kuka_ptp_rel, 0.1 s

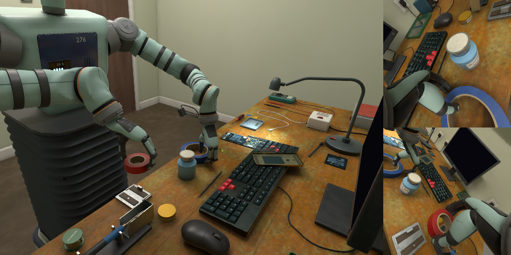R joints 79 56 -74 120 69 -80 92, 493 -89 133, 0 0 -100, 94 34 0, 55, tips 13 7 105, 18 75 105, 3 74 105. L joints 52 45 -46 95 81 -92 52, 521 176 28, -30 14 -94, -85 40 33, 33, tips 13 -17 105, 18 -62 105, 4 -62 105. Torso joints 206. Camera 873 -407 456, -52 74 -43, 81 59 4

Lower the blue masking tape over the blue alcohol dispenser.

R: GRIP(40.1)
L: PTP_REL {A1 -0.03, A2 -0.09, A3 -0.06, A4 -0.03, A5 -0.12, A6 0.06, A7 0.02}
L: GRIP(20.3)
L: SET_thumb({thumb_x 0.0, thumb_y -5.0, thumb_z 0.0})
L: SET_index({index_x 0.0, index_y 6.0, index_z 0.0})
L: SET_middle({middle_x 0.0, middle_y 6.0, middle_z 0.0})
